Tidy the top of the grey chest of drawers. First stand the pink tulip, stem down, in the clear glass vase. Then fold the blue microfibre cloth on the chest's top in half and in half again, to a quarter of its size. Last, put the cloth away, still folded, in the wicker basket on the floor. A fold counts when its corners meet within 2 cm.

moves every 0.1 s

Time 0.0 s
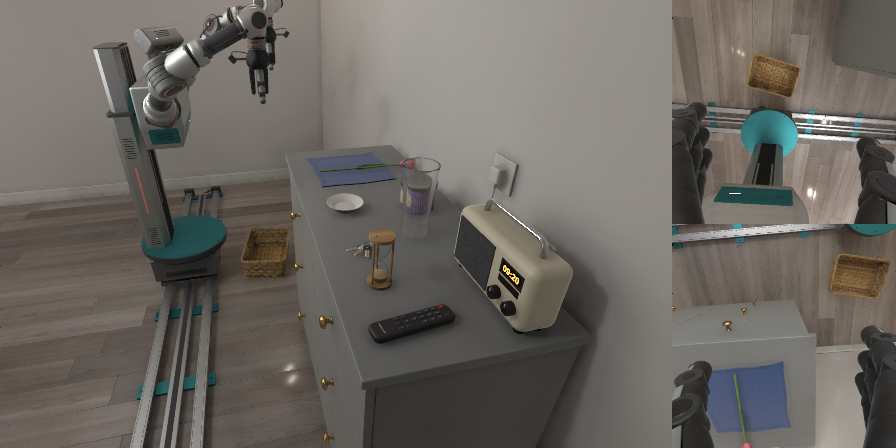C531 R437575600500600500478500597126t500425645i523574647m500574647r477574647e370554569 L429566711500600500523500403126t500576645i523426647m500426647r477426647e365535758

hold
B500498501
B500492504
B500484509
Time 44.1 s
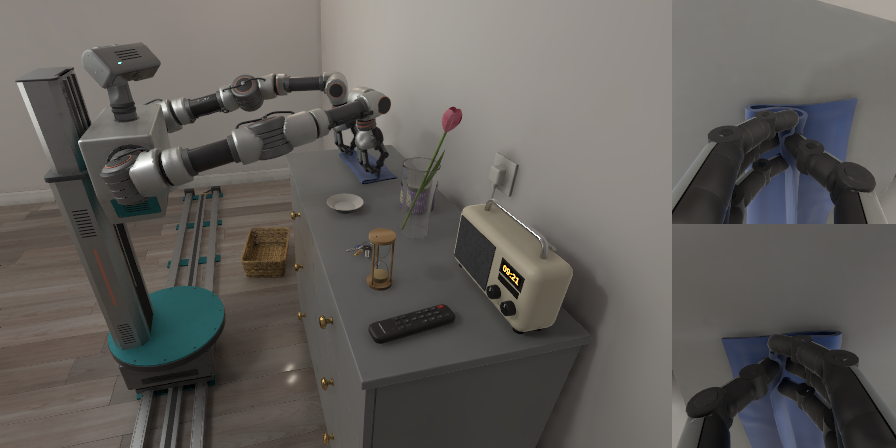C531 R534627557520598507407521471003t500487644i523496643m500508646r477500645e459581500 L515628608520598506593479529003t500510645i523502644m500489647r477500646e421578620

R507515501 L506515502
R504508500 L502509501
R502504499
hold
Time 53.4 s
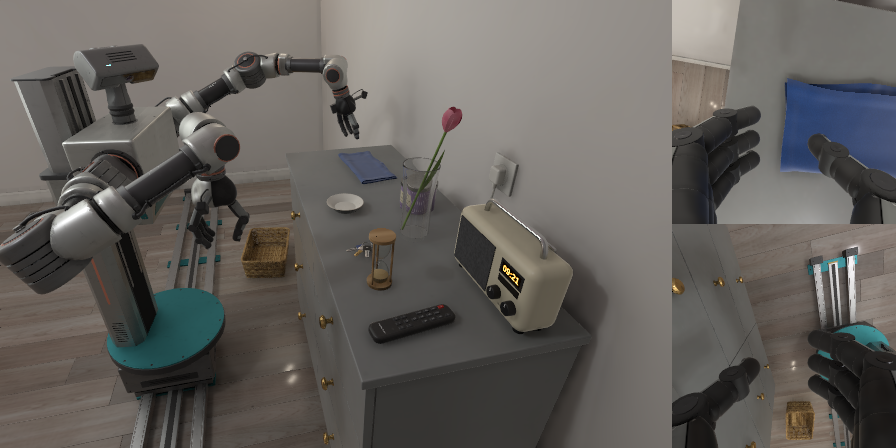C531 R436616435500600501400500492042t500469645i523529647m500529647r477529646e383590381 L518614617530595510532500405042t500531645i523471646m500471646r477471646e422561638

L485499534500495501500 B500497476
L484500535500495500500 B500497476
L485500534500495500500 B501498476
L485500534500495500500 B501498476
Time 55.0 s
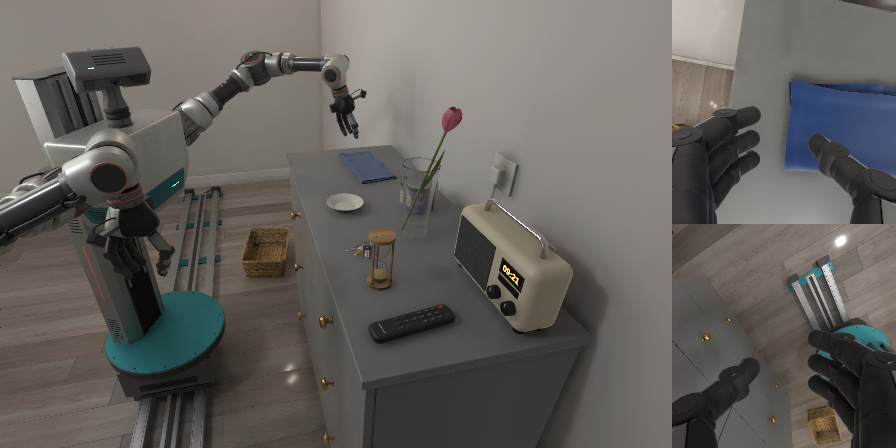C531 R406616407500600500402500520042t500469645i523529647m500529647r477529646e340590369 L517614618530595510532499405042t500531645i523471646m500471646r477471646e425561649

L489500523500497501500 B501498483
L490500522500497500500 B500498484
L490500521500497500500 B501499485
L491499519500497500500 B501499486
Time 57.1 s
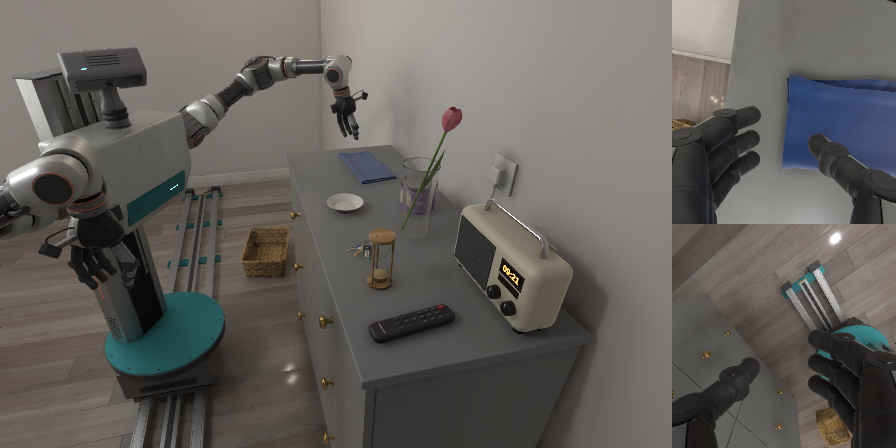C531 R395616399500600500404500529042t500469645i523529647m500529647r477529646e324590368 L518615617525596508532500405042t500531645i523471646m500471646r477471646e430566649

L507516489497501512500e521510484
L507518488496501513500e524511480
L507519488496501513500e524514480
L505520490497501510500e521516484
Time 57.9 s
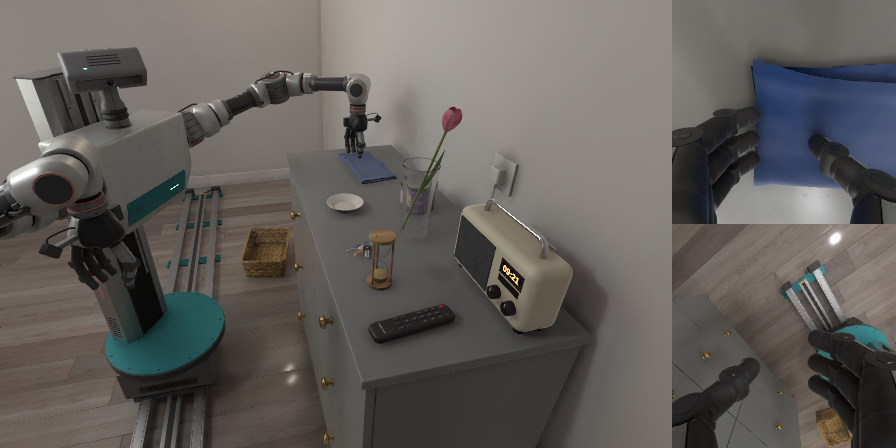C531 R395616399500600500404500529042t500469645i523529647m500529647r477529646e324590368 L522630610500600500529500404042t500531645i523471646m500471646r477471646e444577639

hold
L500500500
hold
Lt500498500i500502500m500502500r500502500
L500501500t500495500i500504500m500504500r500504500
L500503500m500504500r500504500
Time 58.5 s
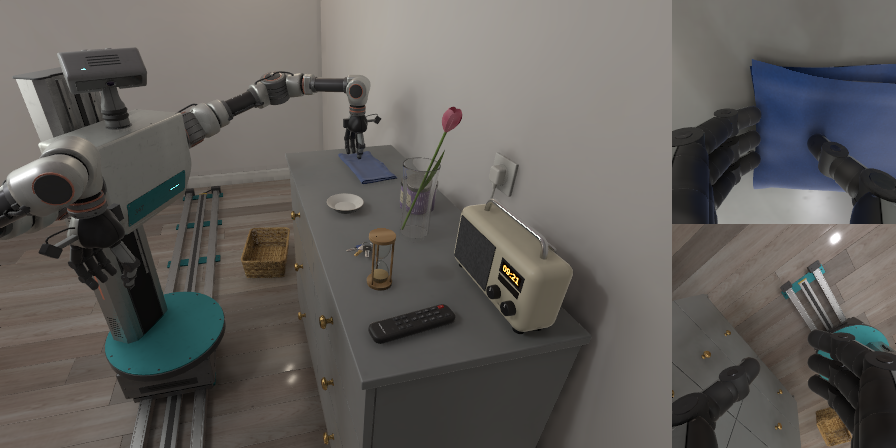C531 R395616399500600500404500529042t500469645i523529647m500529647r477529646e324590368 L521631610500600500530500404040t500529645i523472646m500472646r477473646e444578640

L500504500t500495500i500504500m500504500r500504500
L500504500t500495500i500504500m500504500r500504500
L500504500t500495500i500504500m500504500r500504500
Lt500495500i500504500m500504500r500504500
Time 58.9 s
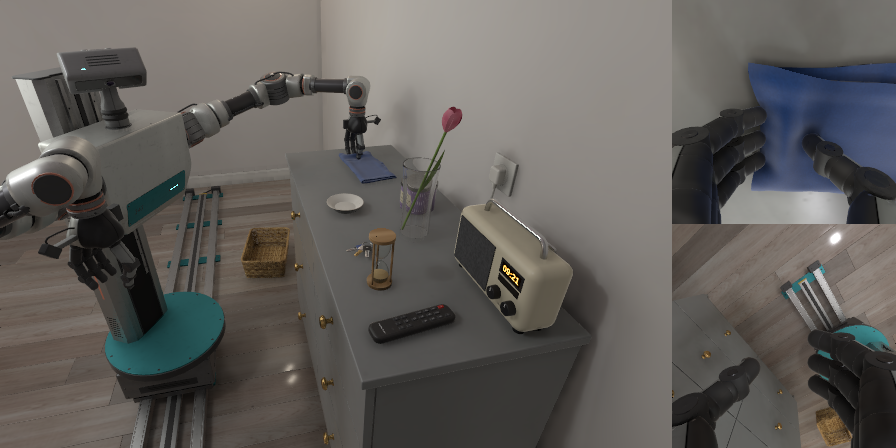C531 R395616399500600500404500529042t500469645i523529647m500529647r477529646e324590368 L521632610500600500529499404030t500525645i523477646m500477646r477477646e444578640

L501503501t500495500i500504500m500504500r500504500
Lt500495500i500504500m500504500r500504500
Li500504500m500504500r500504500
Lt500495500i500504500m500504500r500504500
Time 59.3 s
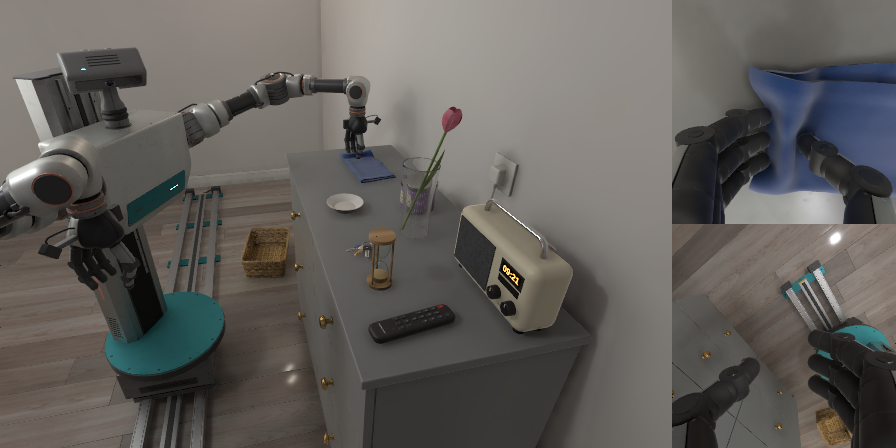C531 R395616399500600500404500529042t500469645i523529647m500529647r477529646e324590368 L521632610500600499529499404022t500520645i523481646m500481646r477481646e444578640

Li500504500m500504500r500504500
L500504501t500496500i500504500m500504500r500504500
Lt500496500i500504500m500504500r500504500
Lt500496500i500504500m500504500r500504500
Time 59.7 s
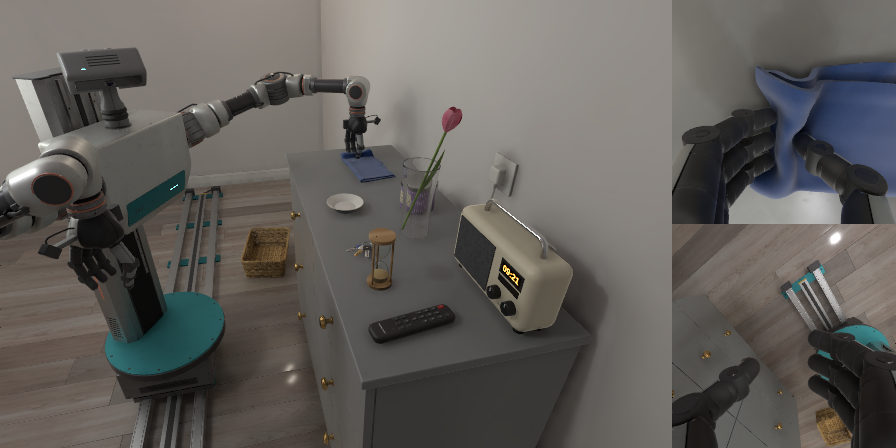C531 R395616399500600500404500529042t500469645i523529647m500529647r477529646e324590368 L521632610500600499529499404014t500517645i523485646m500485646r477486646e444578640

L501503501t500496500i500504500m500504500
Lt500496500i500504500m500504500r500504500
L500504501t500495500i500504500m500505500
Lt500501500i500504500m500505500r500504500
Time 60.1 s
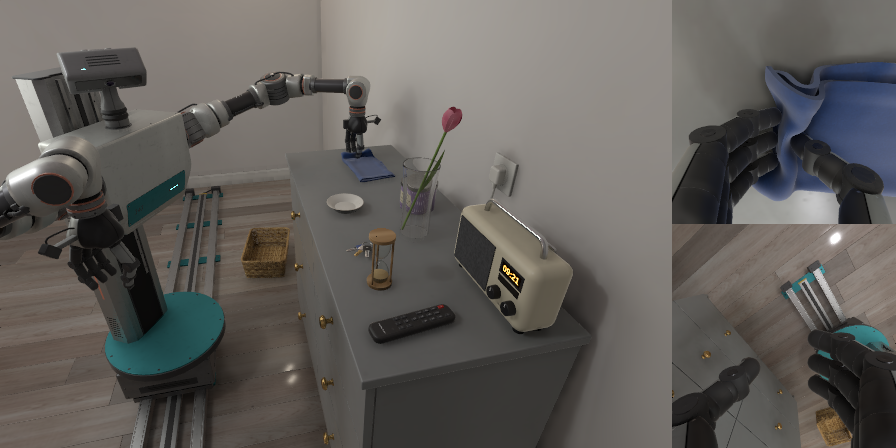C531 R395616399500600500404500529042t500469645i523529647m500529647r477529646e324590368 L521632610500600499529499404010t500515645i523489646m500487647r477489646e444578640

Lt500501500i500504500m500506499r500504500
Li500505500m500507499r500504500
L501503501i500505500m500507499r500504500
Li500505500r500505500
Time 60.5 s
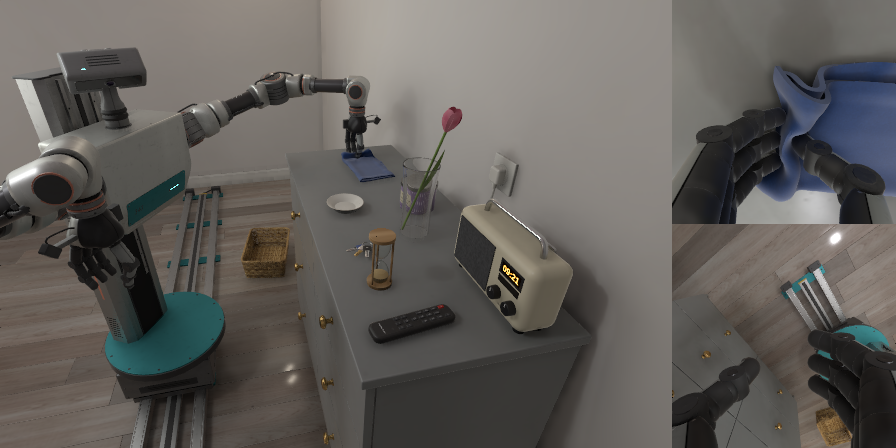C531 R395616399501600500404500529042t500469645i523529647m500529647r477529646e324590368 L521632610500600499530499404008t500516645i523493647m500490648r477492647e444578640

L501504500i500505500m500507499r500505500
Li500506500m500502499r500505500
Li500503500m500503499r500503500
Lt500493497i500504498m500506497r500503498
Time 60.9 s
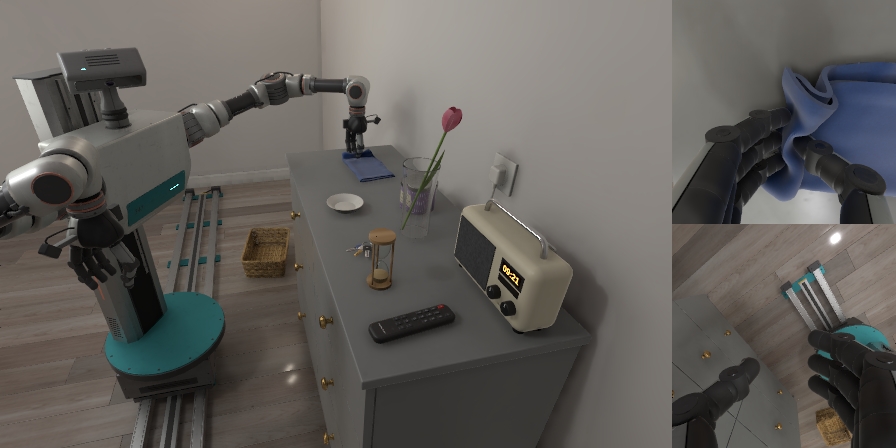C531 R395616399501600500404500529042t500469645i523529647m500529647r477529646e324590368 L521632610500600500530499404008t500517645i523497648m500491648r477496647e444578640

Lt500487495i500506496m500510496r500506496
Lt500483493i500508495m500512495r500508496
L500504500
hold
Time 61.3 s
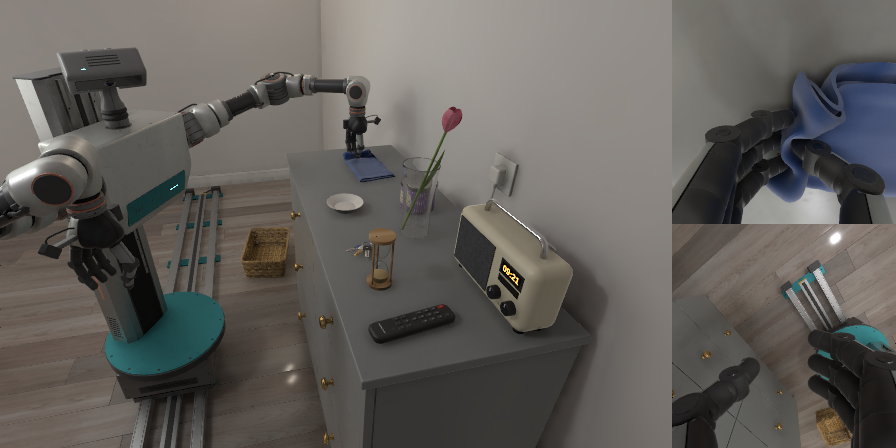C531 R395616399500600500404500529042t500469645i523529647m500529647r477529646e324590368 L521632610500600499529499404006t500515644i523499645m500492647r477499645e444578640

Li500505498
Lr500504498
L501503501
L502496498
L503488495
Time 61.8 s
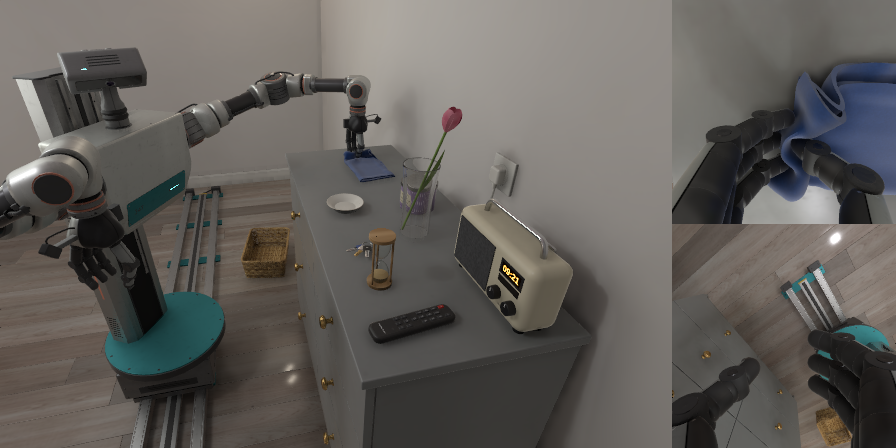C531 R395616399500600500404500529042t500469645i523529647m500529647r477529646e324590368 L522630609500600500530500404005t500515644i523500645m500492647r477500645e444578639

L504478488
L506472482498500500500
L508473477495500499500
L510478474494500498500
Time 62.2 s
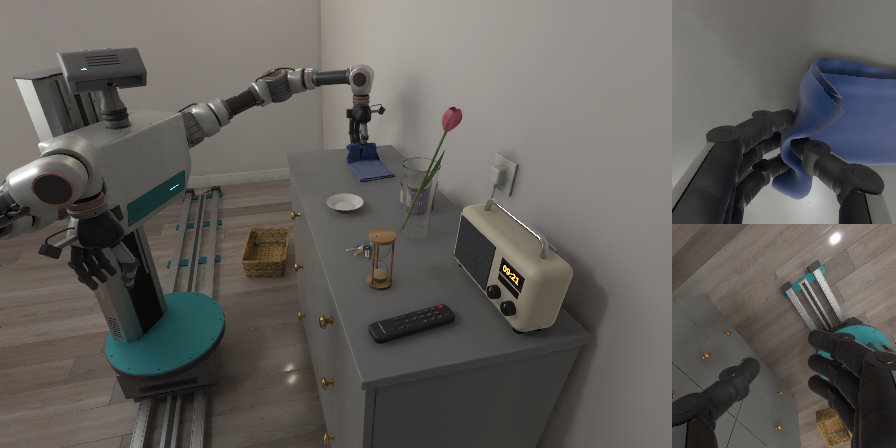C531 R395616399500600500404500529042t500469645i523529647m500529647r477529646e324590368 L525619601501600495530495405005t500515644i523500645m500492647r477500645e447574633

L511487470493500498500
L511496468492500497500
L511506469492500497500
L510514473493500498500
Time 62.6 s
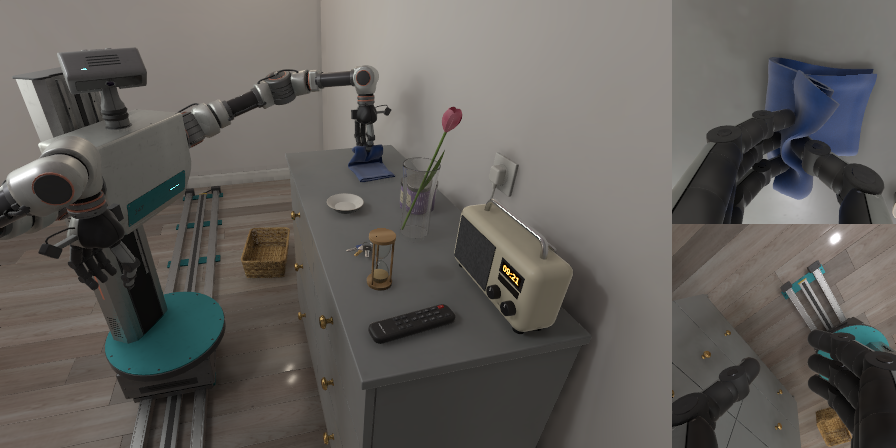C531 R395616399500600500404500529042t500469645i523529647m500529647r477529646e324590368 L530619587505599484529484406005t500515645i523500645m500492647r477500645e451575627

L508519479495500499500
L506521484497500499500
L503519490
L502515494
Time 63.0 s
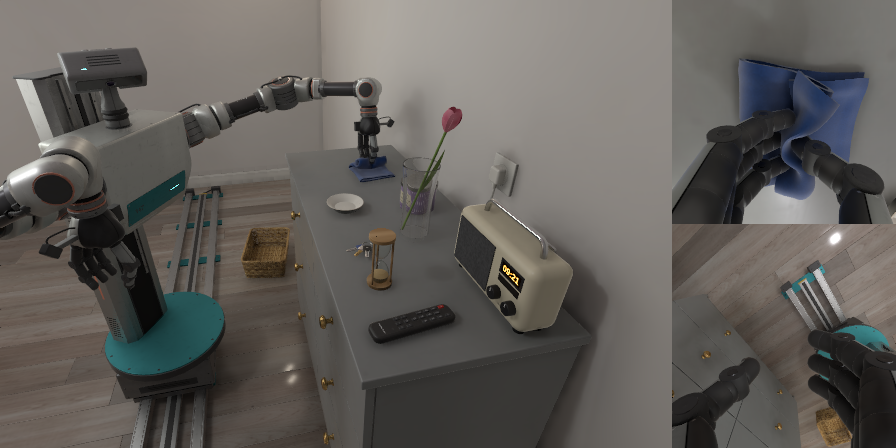C531 R395616399500600500404500529042t500469645i523529647m500529647r477529646e324590368 L532627581506598481529480406005t500515645i523500645m500492647r477500645e453579625

L501509497
Lm500511496
hold
hold
L501500499t500490495i500500499m500507497r500499500
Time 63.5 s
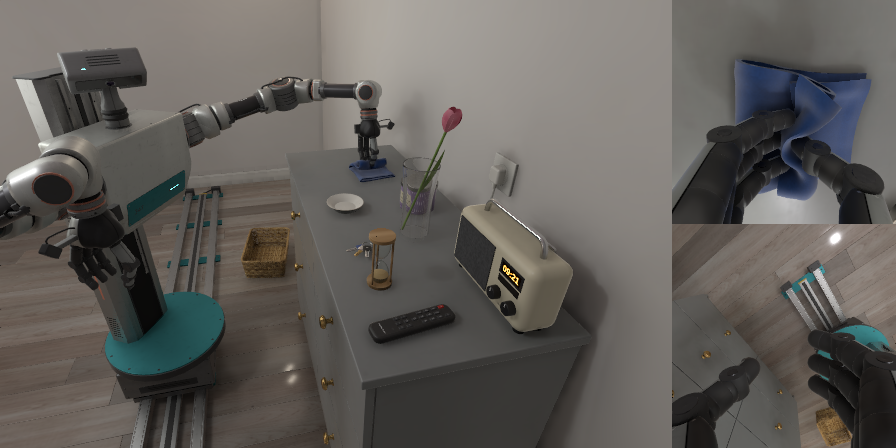C531 R395616399500600500404500529042t500469645i523529647m500529647r477529646e324590368 L532628580506598481529480406005t500515645i523500645m500492647r477501645e453580625

L501500497t500507500i500483503m500489501r500482503
L502499494t500527501i500460503m500472501r500460503
L503498492t500530501i500456501m500466499r500456501
L504496489t500531500i500462498m500468498r500465499
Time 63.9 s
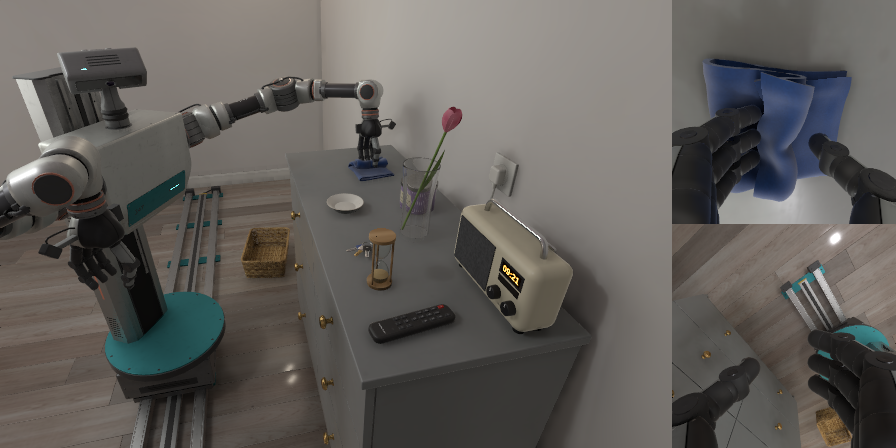C531 R395616399500600500404500529042t500469645i523529647m500529647r477529646e324590368 L533627577506598481529480406052t500536646i523465648m500466648r477465648e454580623

L504492486t500518499i500473495m500473496r500476497
L505482488502500501500t500509499i500481496m500480497r500484498
L505473492505500501500i500493498m500486497r500494499
L506475500509500502500i500504502m500501501r500502501
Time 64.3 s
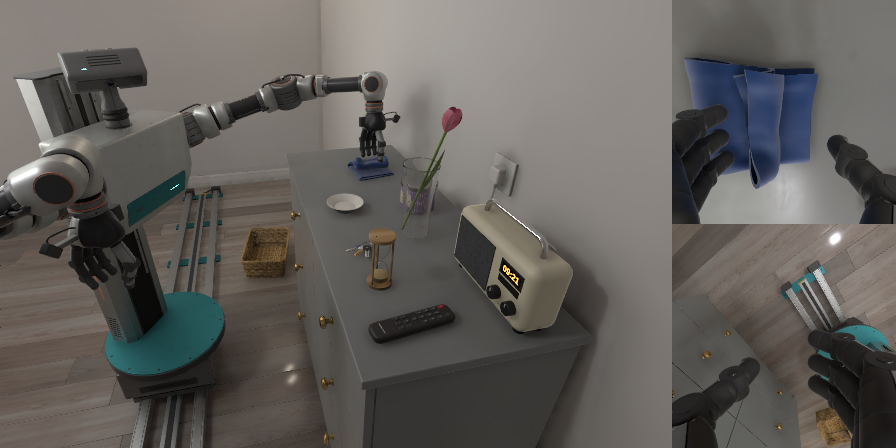C531 R395616399500600500404500529042t500469645i523529647m500529647r477529646e324590368 L536619573504599486529485406088t500548645i523445644m500443644r477447645e457576615

L506483506512500503500i500508502m500508502r500505501
L505491507511500503500i500507502m500510502r500505501
L503495505508500502500
L501498503505500501500
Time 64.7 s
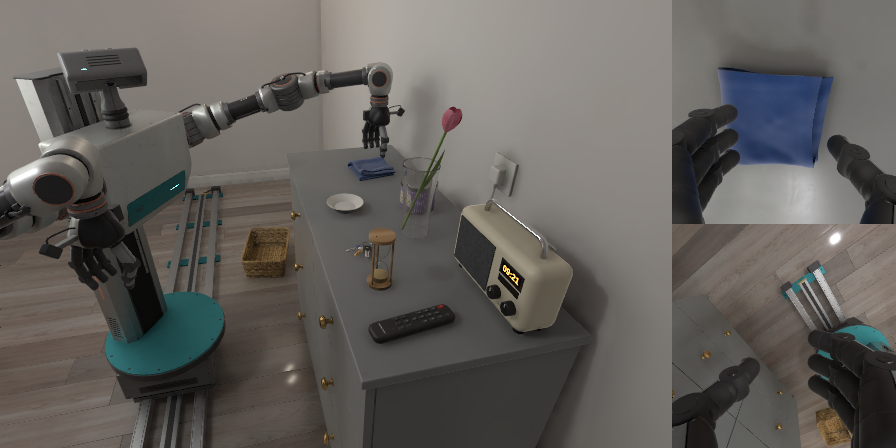C531 R395616399500600500404500529042t500469645i523529647m500529647r477529646e324590368 L537615576500600499530499404079t500549645i523452646m500452646r477452647e459573602

L500499501
hold
hold
L499509503
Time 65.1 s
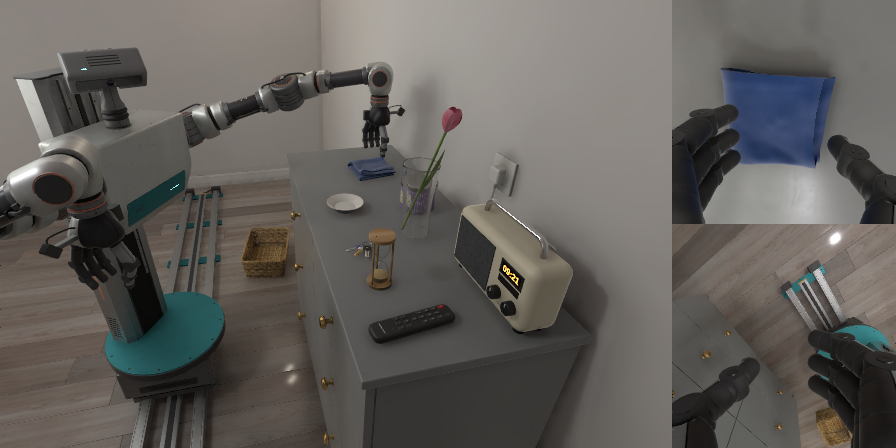C531 R395616399500600500404500529042t500469645i523529647m500529647r477529646e324590368 L537615576500600500529500404078t500549645i523453646m500453646r477453647e460573601

L499519506
L499525507
L499526505e499506513
L499522502
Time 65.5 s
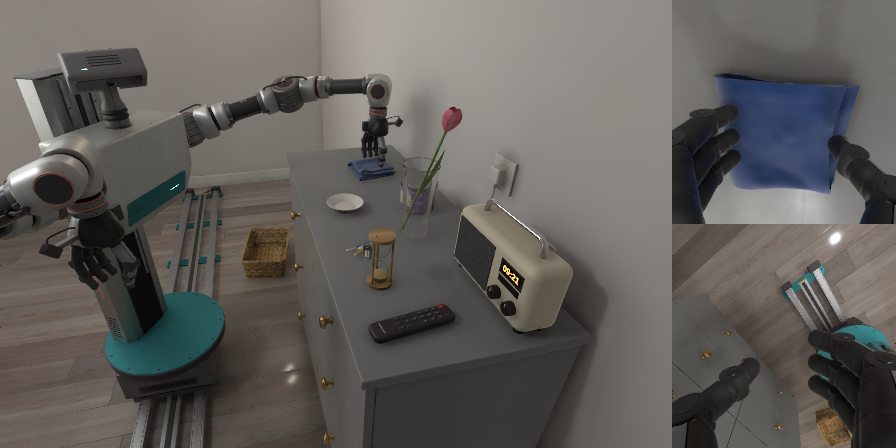C531 R395616399500600500404500529042t500469645i523529647m500529647r477529646e324590368 L537626579500600500530500404078t500549645i523453646m500453646r477453647e459576607

L499516500
L500509500
Lt500501500i500501500m500501500
Lt500496500i500504500m500504500r500503500
Lt500491500i500506500m500507500r500506500
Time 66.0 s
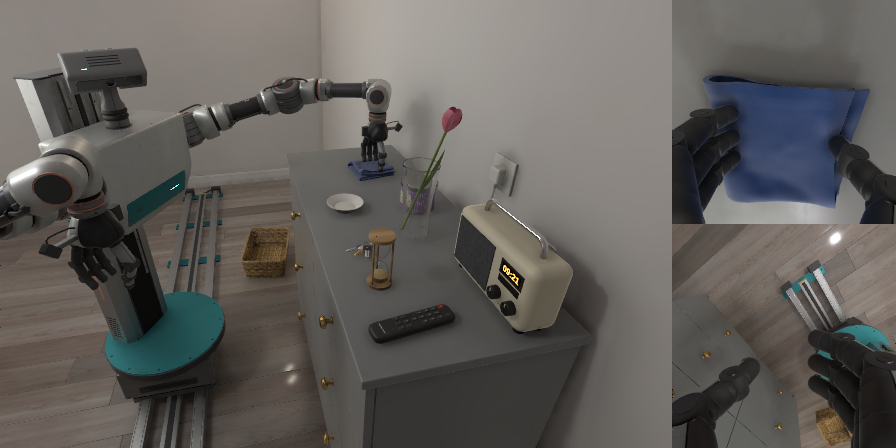C531 R395616399500600500404500529042t500469645i523529647m500529647r477529646e324590368 L537629579500600500529500404078t500549645i523453646m500453646r477453647e459577608

Lt500487499i500508500m500509500r500508500
L500502501t500482499i500510500m500511500r500511500
Lt500482497i500512499m500512499r500512499
L500502500t500483497i500513499m500513499r500513499
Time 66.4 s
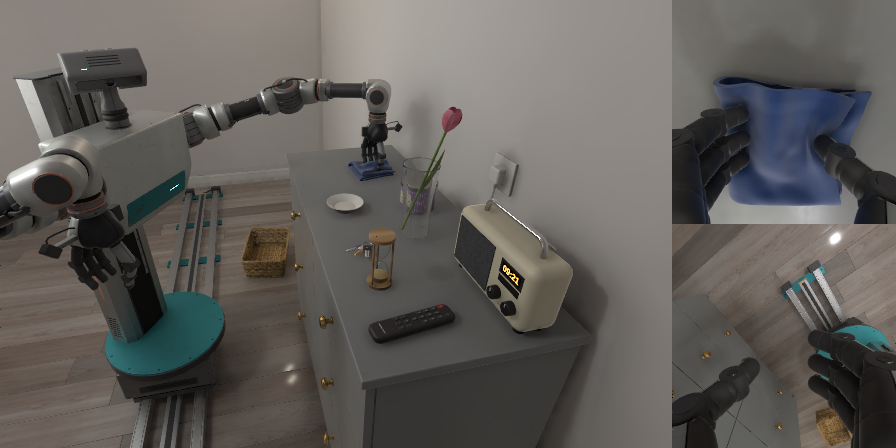C531 R395616399500600500404500529042t500469645i523529647m500529647r477529646e324590368 L537629579500600500529500404051t500533644i523463646m500464646r477463646e459578609

L500503500t500485496i500514498m500513498r500513498
L500503500t500487498i500512499m500512499r500512499
L501503500t500489498i500511499m500511499r500511499
Lt500490498i500509499m500509499r500510499
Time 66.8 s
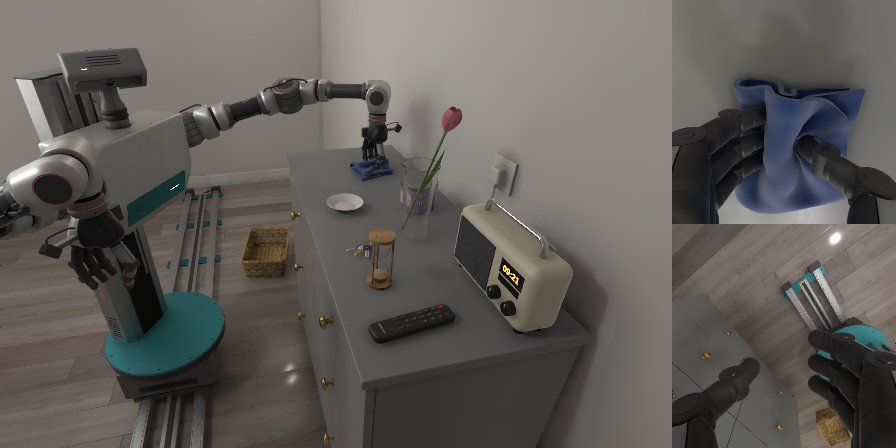C531 R395616399500600500404500529042t500469645i523529647m500529647r477529646e324590368 L537630579500600500530500404025t500519642i523477645m500477645r477477645e459578609

L500502500t500491498i500509499m500509499r500509499
L500502500t500491498m500509499r500508499
L500502500t500490497i500507499m500509499r500507499
Li500507499m500509498r500507499
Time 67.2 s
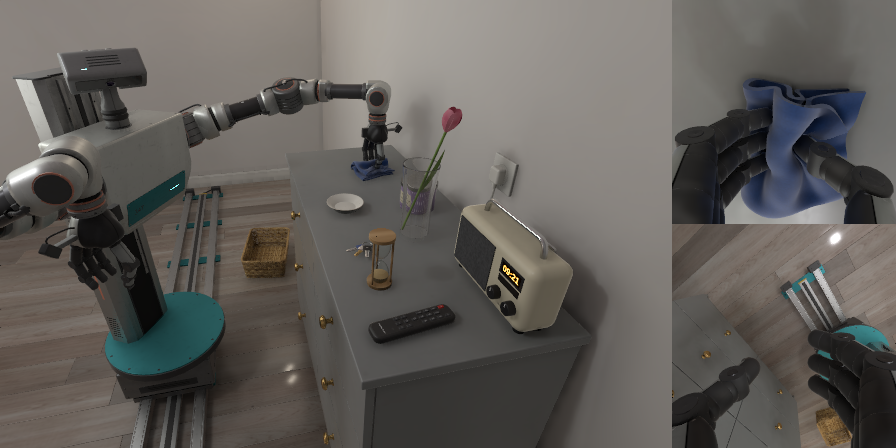C531 R395616399500600500404500529042t500469645i523529647m500529647r477529646e324590368 L537630579500600500530500404019t500517642i523483645m500480646r477483645e459578609

Lt500489497m500510498
Li500506499r500506499
Lt500489496i500506499r500506498
Lt500488495i500507498m500510497r500507498
Lm500511497
hold
Lt500485494i500508498m500512497r500508498
L501503500t500482492i500509497m500513496r500509497
Li500509497m500514496r500510497
Lt500482492i500509497
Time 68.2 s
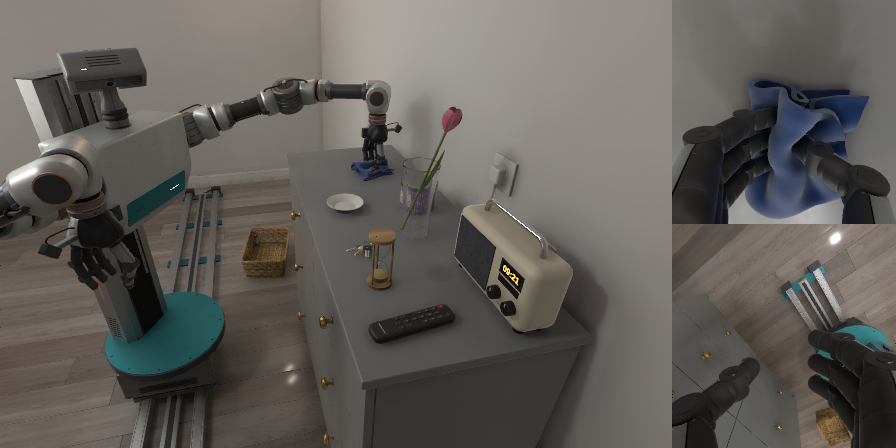C531 R395616399500600500404500529042t500469645i523529647m500529647r477529646e324590368 L537630579500600500530500404016t500516643i523486645m500482646r477486645e459578609

Lt500482492
Li500509497
Lr500509497
L500502500
L500497500
L500492500
L500489499t500481492m500515496r500509497
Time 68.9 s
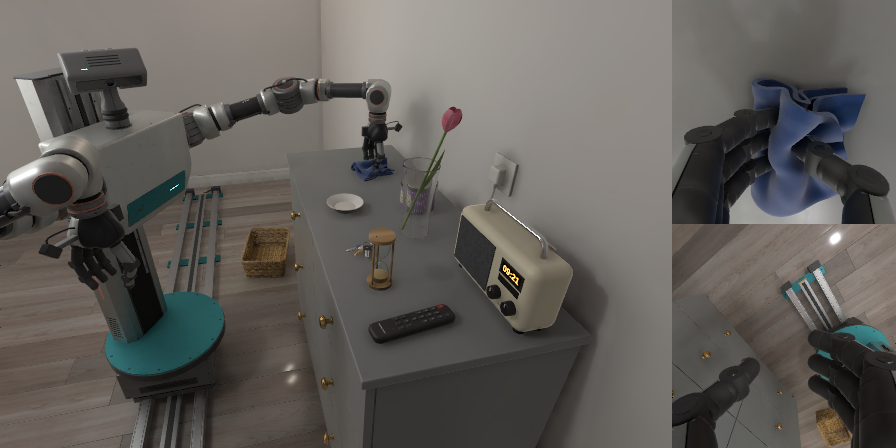C531 R395616399500600500404500529042t500469645i523529647m500529647r477529646e324590368 L537629579500600500529500404016t500516643i523487645m500482647r477487645e459577609

L500488500i500509497m500515495
L500487500r500509497
L500488500r500510496
Lt500481491i500510496m500516494
